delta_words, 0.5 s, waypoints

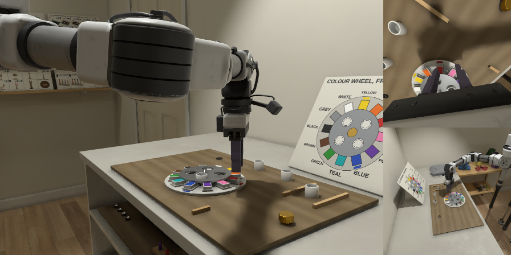R 100 198 710, 0 100 0, -25 0 -97, 39. Base. Camera 273, 0 15 99, 100 3 0

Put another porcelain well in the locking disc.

R right 129 down 3 near 44 tipaway 0 B500500500
